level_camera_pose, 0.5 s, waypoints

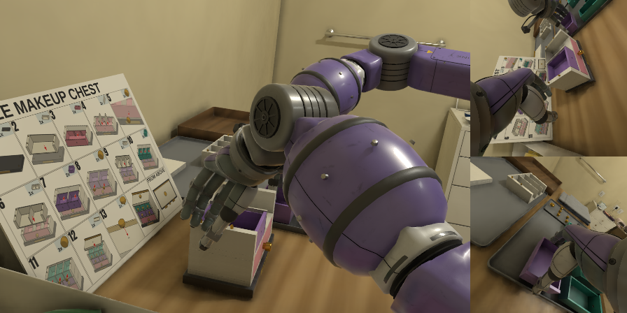R 121 384 900, 0 100 0, 29 0 96, 94, tips 16 -11 124, 21 98 125, 4 99 125, -13 99 122. L -13 292 556, -42 91 -6, 14 0 -99, 36, tips 15 -21 124, 21 -73 125, 4 -72 125, -13 -72 121. Base. Camera 426, 3 32 95, 100 -9 0
R530596475500600500529500596094t500500500i500500500m500500500r500500500 L497573389458591494514500401036t500500500i500500500m500500500r500500500 B500500500

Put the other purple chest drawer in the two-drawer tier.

R530584474500600500519500598080t498524504i500489502m500491500r501496501 L497573389458590494515500401036t500501500 B501500500
